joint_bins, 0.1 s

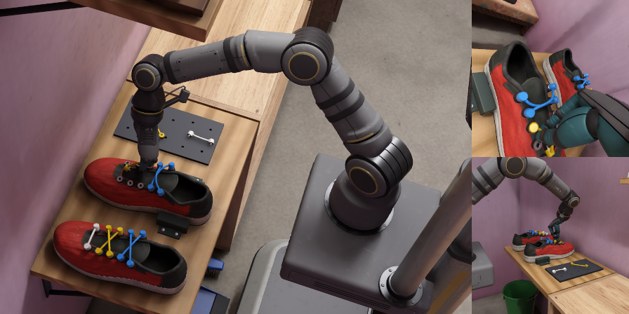R joints 24 45 32 82 8 64 -117, 515 63 99, 15 -9 -98, -36 92 -14, 0, tips 13 33 105, 14 44 106, 5 37 59. Torso joints 458. Base. Camera 217 901 1515, 7 -54 -84, -95 -30 11

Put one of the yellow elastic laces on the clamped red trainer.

128 128 128 128 128 129 128 0 128 128 128 128 128 128 128 128 128 128 128 128 128
